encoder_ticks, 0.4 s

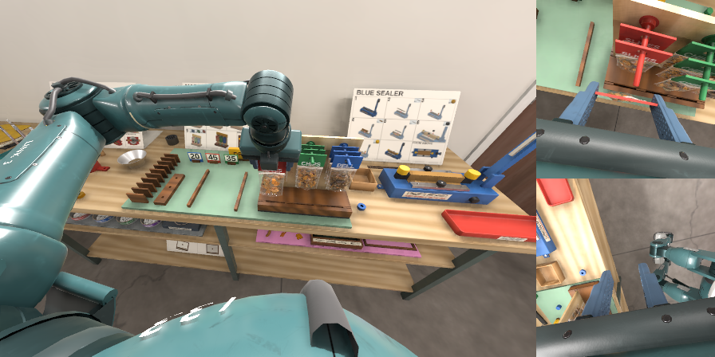R joints 139 67 -109 106 -64 111 -58, 366 -342 332, -1 0 -100, -99 -14 1, 35. L joints 98 32 -83 120 71 -99 93, 449 95 221, 49 8 -87, 14 -99 -1, 69. Torso joints 352. Base. Head 14 42. Camera 111 20 486, 72 18 -67, 24 -97 0
3635,2813,807,3253,1321,3311,1391,35,3161,2412,1100,3411,2858,921,3106,69,352,0,0,2048,2208,2525

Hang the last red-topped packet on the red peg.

3635,2814,807,3253,1321,3311,1390,35,3158,2392,1099,3387,2852,926,3104,61,352,0,0,2048,2209,2525
